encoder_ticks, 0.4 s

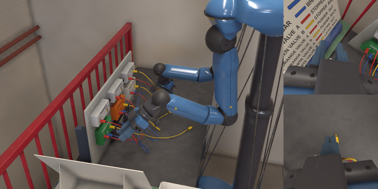R joints -7 -4 101 -20 -111 123, 360 -252 122, -22 -35 -91, -86 52 0, 2. L joints 28 -16 136 0 -72 0, 429 402 310, 66 35 -67, 47 -88 0, 28. Torso joints 806. Base. Camera 32 1381 1157, 25 -81 -53, -96 -28 -3
1965,2002,3192,1817,782,3453,2,2366,1868,3596,2046,1227,2049,28,806,0,0,2048

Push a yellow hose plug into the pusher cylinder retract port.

2000,2010,3079,1815,894,3452,6,2367,1868,3596,2047,1227,2049,28,806,0,0,2048
